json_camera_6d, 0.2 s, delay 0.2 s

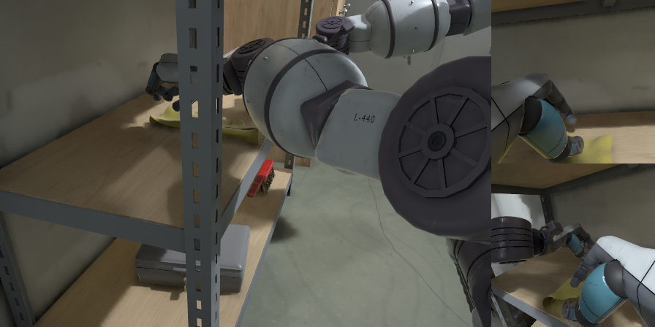R 46 -136 798, -26 92 -30, -95 -30 -11, 16, tips 21 33 153, 23 83 155, 9 55 92. L -166 -137 802, -43 41 80, 87 42 25, 11, tips 22 -36 153, 23 -81 155, 8 -54 92. Camera 757, 4 -89 -45
{"right": {"position": [0.046, -0.136, 0.798], "rotation": [0.187, -0.252, -0.949, -0.947, -0.303, -0.107], "gripper": 0.016, "thumb": [0.021, 0.033, 0.153], "index": [0.023, 0.083, 0.155], "middle": [0.009, 0.055, 0.092]}, "left": {"position": [-0.166, -0.137, 0.802], "rotation": [0.236, -0.808, 0.540, 0.872, 0.422, 0.249], "gripper": 0.011, "thumb": [0.022, -0.036, 0.153], "index": [0.023, -0.081, 0.155], "middle": [0.008, -0.054, 0.092]}}

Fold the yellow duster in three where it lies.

{"right": {"position": [0.032, -0.146, 0.828], "rotation": [0.177, -0.269, -0.947, -0.946, -0.311, -0.088], "gripper": 0.016, "thumb": [0.021, 0.033, 0.153], "index": [0.022, 0.083, 0.155], "middle": [0.009, 0.055, 0.092]}, "left": {"position": [-0.092, -0.129, 0.754], "rotation": [0.316, -0.709, 0.630, 0.812, 0.546, 0.207], "gripper": 0.014, "thumb": [0.021, -0.034, 0.153], "index": [0.023, -0.082, 0.155], "middle": [0.008, -0.054, 0.093]}}
